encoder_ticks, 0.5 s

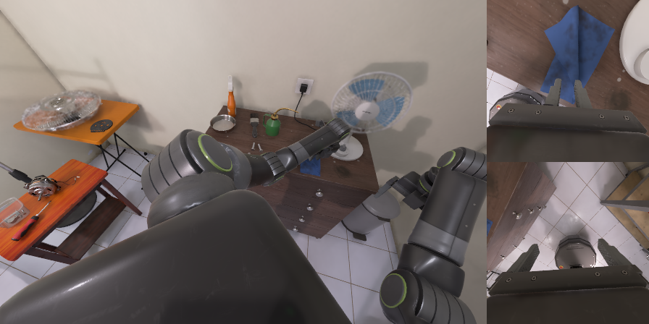R joints 57 -20 60 -6 -115 26, 598 44 979, 0 0 -100, 0 -100 0, 110. L joints 38 20 65 7 -98 68, 631 378 863, 8 21 -97, 93 -36 0, 24. Torso joints 762. Camera 94 70 1468, 30 56 -77, 88 -48 0
2700,1824,2732,1984,741,2343,110,2483,2273,2787,2126,930,2819,24,762

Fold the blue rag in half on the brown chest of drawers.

2700,1824,2733,1984,741,2342,110,2510,2329,2721,2138,917,3016,24,762
